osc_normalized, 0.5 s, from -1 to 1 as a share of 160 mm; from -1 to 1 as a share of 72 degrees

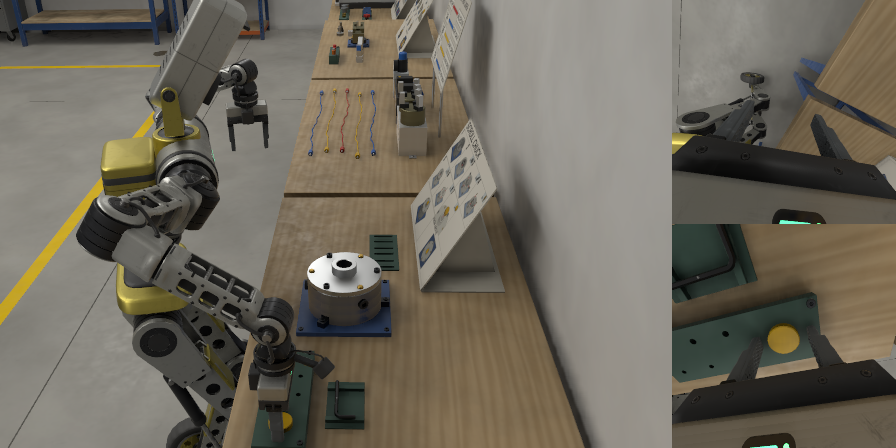R 150 -584 38, 0 0 -100, -29 -96 0, 62. L 234 358 165, 0 0 -100, 100 -7 0, 80. Base. Camera 51 -1472 912, 20 85 -48, 97 -24 -2

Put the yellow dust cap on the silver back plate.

[0.001, 0.000, 0.001, 0.000, 0.000, 0.000, 0.45, 0.000, 0.000, 0.000, 0.000, 0.000, 0.000, -0.46, 0.000, 0.000, 0.000]
